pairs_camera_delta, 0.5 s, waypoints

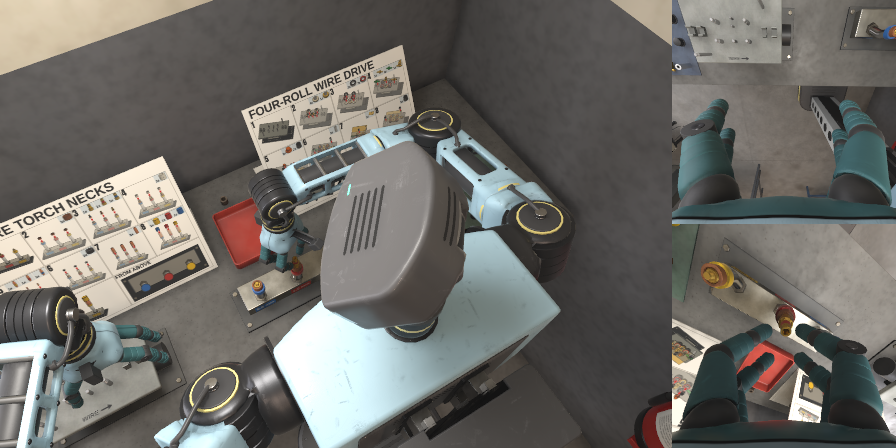R -102 61 1025, 2 50 87, -47 77 -43, 23, tips 19 -20 131, 19 20 131, -19 19 131, -19 -19 131. L -329 216 745, 2 50 86, 87 -43 23, 112, tips 19 66 131, 19 -66 131, -19 -66 131, -19 66 131. Base. Camera 1079, -2 -50 -86

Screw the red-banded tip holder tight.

R: position x=-2 y=+15 z=-8 rotation rx=-1.2 ry=-24.6 rz=-42.6 grip=+1 thumb thumb_x=+0 thumb_y=-1 thumb_z=+0 index index_x=+0 index_y=+0 index_z=+0 middle middle_x=+0 middle_y=-1 middle_z=+0 ring ring_x=+0 ring_y=+0 ring_z=+0 | L: position x=+0 y=+0 z=+0 rotation rx=+0.0 ry=-0.1 rz=+0.0 | base forward=+0 left=+0 turn_left=+0.0
